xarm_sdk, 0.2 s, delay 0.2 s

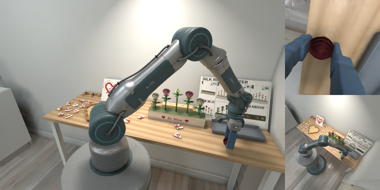R 347 -513 45, 0 -1 -100, 100 -5 0, 43. Base. Camera -375 -263 600, 87 26 -41, 27 -96 -2
arm.set_servo_cartesian([346.5, -512.8, 45.5, 179.9, 0.3, 87.1])
arm.set_gripper_position(410)
base.move(0.0, 0.0, 0.0)

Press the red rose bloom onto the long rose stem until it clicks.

arm.set_servo_cartesian([388.7, -440.6, 126.6, 180.0, 0.1, 87.2])
arm.set_gripper_position(321)
